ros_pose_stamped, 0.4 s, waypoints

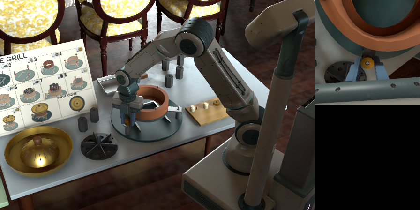R 498 172 74, 1 0 -100, -87 -49 -1, 27. Base. Camera -508 1067 1259, 53 -56 -63, -71 -71 3
pose: {position: {x: 0.4979, y: 0.1719, z: 0.0736}, orientation: {x: -0.863, y: 0.505, z: -0.004, w: 0.002}}
gripper: {position: 0.0271}
base: {forward: 0.0000, left: 0.0000, turn_left: 0.000}

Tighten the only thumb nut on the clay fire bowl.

pose: {position: {x: 0.4982, y: 0.1712, z: 0.0724}, orientation: {x: -0.570, y: 0.822, z: -0.004, w: 0.001}}
gripper: {position: 0.0213}
base: {forward: -0.0001, left: 0.0000, turn_left: 0.000}
